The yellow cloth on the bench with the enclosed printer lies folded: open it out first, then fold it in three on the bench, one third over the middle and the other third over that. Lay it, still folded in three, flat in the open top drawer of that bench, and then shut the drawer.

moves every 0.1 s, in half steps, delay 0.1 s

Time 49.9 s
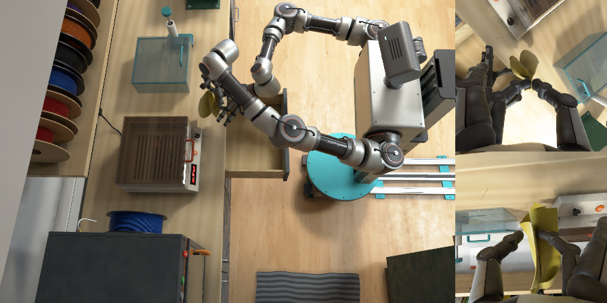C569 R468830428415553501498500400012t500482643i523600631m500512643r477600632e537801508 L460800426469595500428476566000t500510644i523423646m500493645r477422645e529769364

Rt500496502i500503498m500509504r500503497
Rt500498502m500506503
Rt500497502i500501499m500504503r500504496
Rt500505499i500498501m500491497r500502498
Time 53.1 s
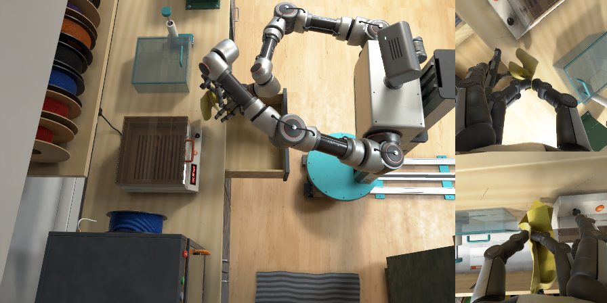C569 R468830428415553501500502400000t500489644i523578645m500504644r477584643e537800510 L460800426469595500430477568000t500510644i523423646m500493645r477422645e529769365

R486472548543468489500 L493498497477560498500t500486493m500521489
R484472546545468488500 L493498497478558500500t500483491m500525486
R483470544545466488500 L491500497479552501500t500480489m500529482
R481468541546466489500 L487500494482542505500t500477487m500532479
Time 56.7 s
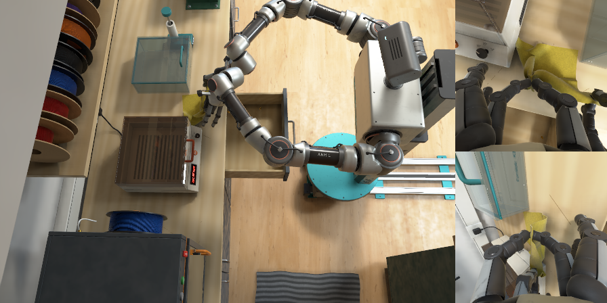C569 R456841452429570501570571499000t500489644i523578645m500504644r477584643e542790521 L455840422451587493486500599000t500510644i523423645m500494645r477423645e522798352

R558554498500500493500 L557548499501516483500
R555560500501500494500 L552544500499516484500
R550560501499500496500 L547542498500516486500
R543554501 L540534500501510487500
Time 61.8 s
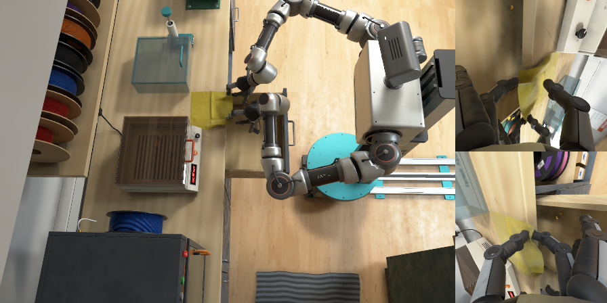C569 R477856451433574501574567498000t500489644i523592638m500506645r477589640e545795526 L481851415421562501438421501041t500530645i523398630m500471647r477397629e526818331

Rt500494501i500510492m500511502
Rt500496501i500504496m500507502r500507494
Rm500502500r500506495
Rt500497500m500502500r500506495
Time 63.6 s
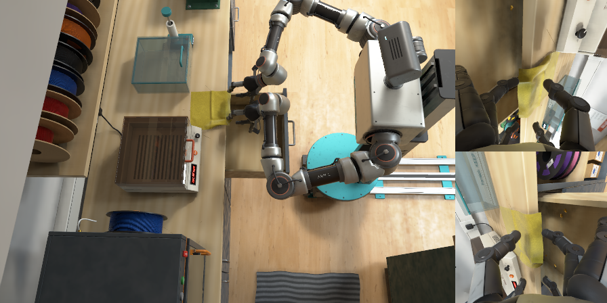C569 R481851450421562501562579498039t500471645i523602629m500528647r477603629e545794528 L481851415421562501438421501041t500530645i523398630m500471647r477397629e526818331

hold
hold
hold
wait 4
R498516501500500507500 L498516516500500507500t500501500m500499500e495496515
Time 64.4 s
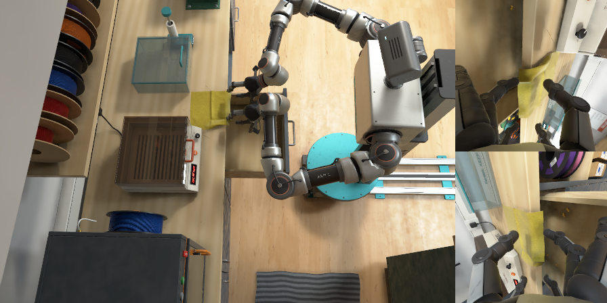C569 R481851450421562501562579498042t500469645i523602629m500529647r477603629e545794527 L481851415421562501438421501041t500530645i523398630m500471647r477397629e526818331

R494530502502500513500t500499500m500501500 L495530532500500512500e491492534
R492536503501500516500 L492536539500500514500e490490540
R492534503500500514500 L491534537500500514500e490484540
R488528503500500512500 L489528526500500512500e491478534
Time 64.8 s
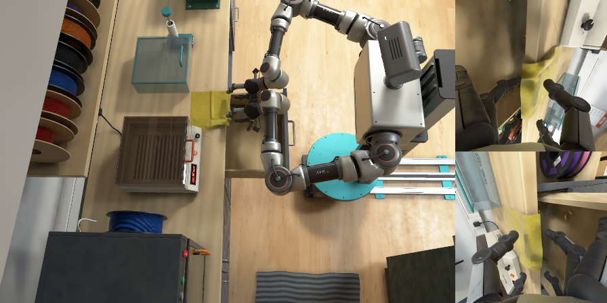C569 R480857450416554502554584499043t500469645i523602629m500529647r477603629e545799527 L480858421416554501446416501042t500531645i523398630m500471647r477397629e524816339

R482522502500500507500 L482520516500500507500e493476526
R474516500 L475514509e495474518
R471508500t500501500m500498500 L471508502t500499500m500501500e496472512
R478500500m500499500 L478500500e498480504
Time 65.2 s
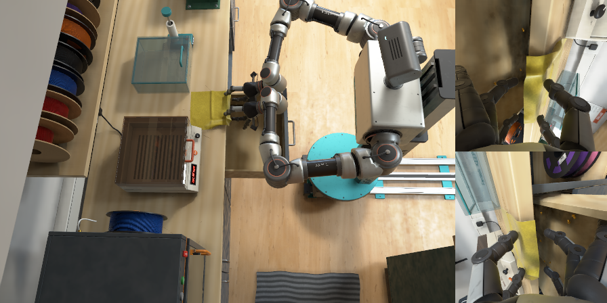C569 R475861450414550502550586499043t500469645i523602629m500530647r477603629e544802525 L475862425414550501450414501042t500531645i523398630m500471647r477397629e523810343

R488492500t500503500m500497500 L488492500t500497500m500503500e498484497
R500488500499500496500t500507499i500499501m500490498r500499501 L498488501499500496500t500496499m500506499r500501500
R506488501501500490500t500502500i500501500m500498500r500500499 L504488499501500490500t500489497i500502502m500517495r500503503
R506486501500500486500t500505499i500500501m500494499r500499500 L506486498500500486500t500497500i500499499m500503500r500500499
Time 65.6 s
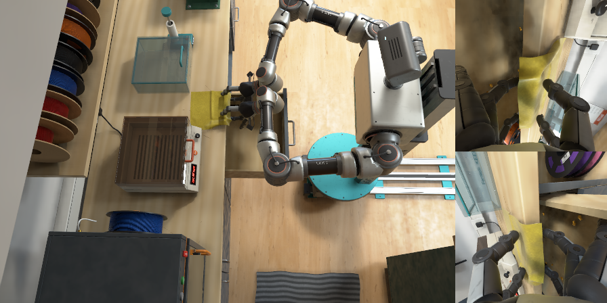C569 R473860450415552502552585499034t500472645i523602629m500524646r477602630e544800525 L473860425415552501448415501036t500528645i523398630m500475646r477398630e523807343

R506488498499500484500t500513496i500496504m500483494r500498502 L506488498501500483500t500491498i500501501m500511497r500502502
R503492498500498488500t500504500i500499500m500498500r500502498 L504492499500500488500t500501502i500498498m500495503r500499499
Rt500507499i500499501m500491498r500502498 L501494502t500497500i500499499m500504500r500498499
Rt500498502i500503497m500505504r500504496 L498494501t500502501i500498498m500495502r500496496
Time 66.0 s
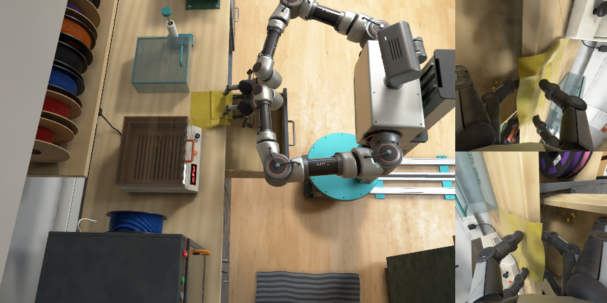C569 R474858450420560501560580499019t500479643i523600632m500515644r477599632e544798526 L474858424420560501440420501023t500522644i523399631m500482645r477400632e523806342

Rt500502501i500503497m500500502 L498494501m500498501r500498498
Rt500502501 L497494499t500500501
Rt500503500m500495499r500504497 L499494498t500499501m500500501
R501500502t500513495i500501499m500479491r500502499 L500494500t500496499i500499499m500507498r500501501
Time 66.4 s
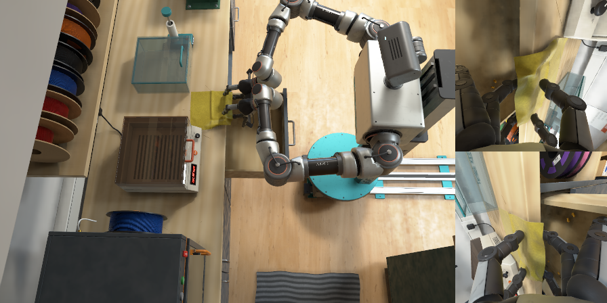C569 R474858450420560501560580499018t500481645i523599632m500517646r477599633e544798526 L474857425420560501440420501026t500523645i523399631m500479647r477397629e523805342

Rt500503500i500504497m500496500r500504497 L498494501t500498500i500498498m500502500r500499500
Rt500503501m500500502 L498494501t500496499m500506498r500501501
Rt500500502m500504504 Lt500499500m500499501r500500499
Rt500502501m500499502 L499494498t500497499i500498498m500504499r500501501
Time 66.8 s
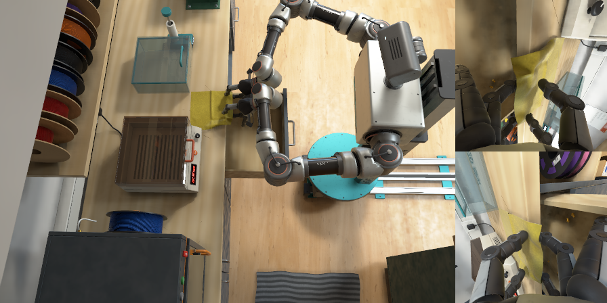C569 R475858450420560501560580499006t500486644i523601630m500509646r477602630e544798526 L474855425420560501440420501019t500520644i523400632m500484646r477398630e523805342

Rt500504501m500496501 L497494499t500499500i500497497m500499501r500499499
Rm500496500 L498494501t500497500i500498498m500504499
Rt500504500m500495500 L500494500t500492497i500501500m500512495r500501501
R497494499t500506500m500494500 L497490492t500499500i500497497m500502500r500498498
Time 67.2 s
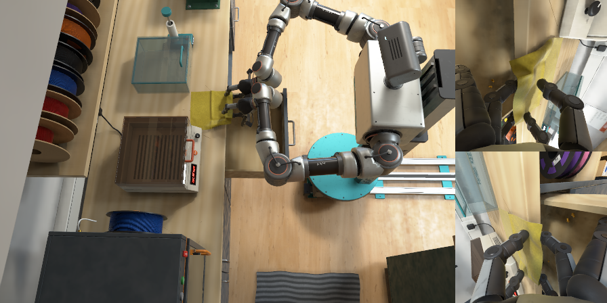C569 R475858450420560501560580499001t500488645i523603629m500507647r477602629e544798526 L473854425420560501440420501015t500518644i523401632m500486646r477400631e523804342

R494488499 L495488484t500501501i500497498m500495502r500497497
R493486500t500506500m500498499 L495490482t500504502i500498498r500497497
R493488500t500506499e498490497 L496494479i500496496r500496497
R493492500t500505499m500491496e499488496 L497496478i500497497
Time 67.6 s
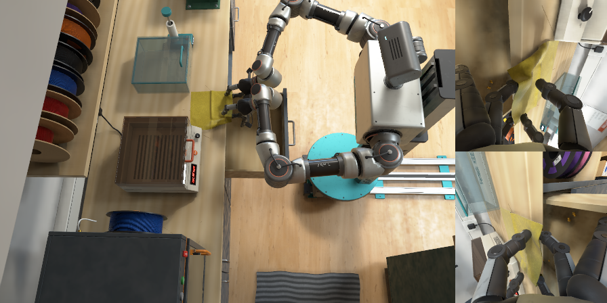C569 R474856450420560501560580499000t500493646i523603629m500511650r477603629e544796526 L473852422420560501440420501016t500518645i523401632m500484646r477400632e523802338

R494496502t500505497i500498502m500482493r500498502 L499500477r500497497
R496496501i500497503r500496503 L499500477r500499499
L497498478i500499499e502488477
R493496500 L499502477
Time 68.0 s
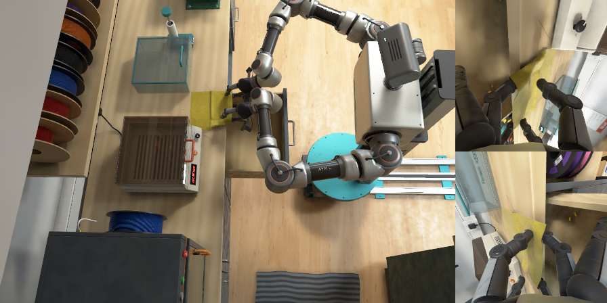C569 R474855450420560501560580499000t500495645i523601631m500511650r477600632e544795526 L472851416420560501440420501018t500519645i523398630m500483647r477397629e524802333

R493496500r500498502 L499500479
L498502487
hold
hold
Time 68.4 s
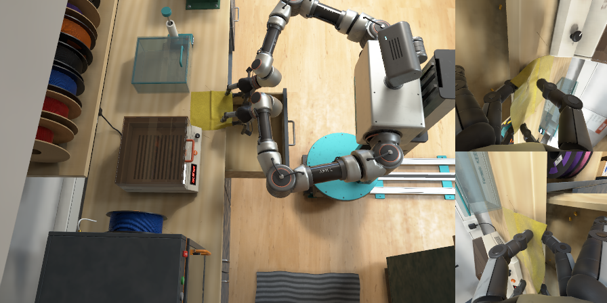C569 R474855450420561501561580499000t500495644i523600632m500511650r477598633e544794526 L473852413420560501440420501018t500519645i523398629m500483647r477397629e524802330

Rr500500499
Rt500503498m500484493r500501499
R494494502t500499499i500501499m500490495r500503497 L500502500
R496492501t500495500i500502498m500496496r500505496 L502502499
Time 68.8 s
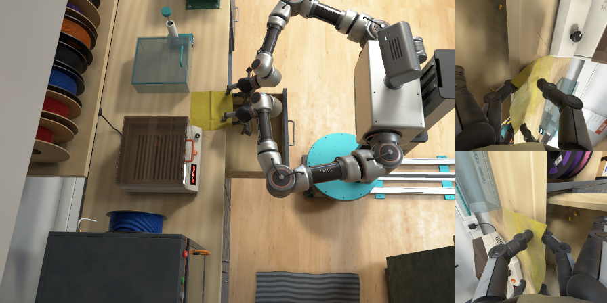C569 R474854450420561501561580499000t500494644i523600632m500511649r477598633e544794526 L473852413420560501440420501018t500519645i523398629m500483647r477397629e524802330

R496492501t500491501i500503497m500502497r500505496
R500496500t500494501m500500498 L502502499
R503496501t500490501m500507499 L503502501
R502496499t500493500i500504496m500506500
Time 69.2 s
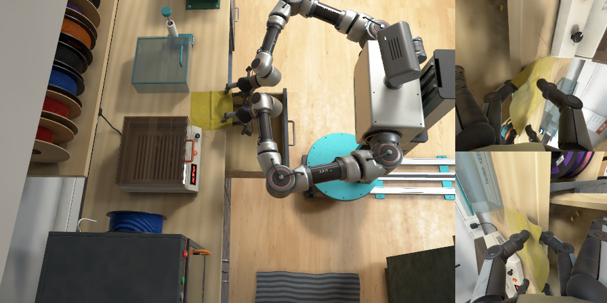C569 R474853450420560501560580499006t500487645i523599632m500511646r477603629e545794526 L473852413420560501440420501018t500519645i523398629m500483647r477397629e524802330

Rt500495500
R500500500t500500499m500500501 Lt500498500m500502500
Rt500502500 Lt500495498i500501501m500508497r500502502
Lt500498500i500499500m500502500r500501500
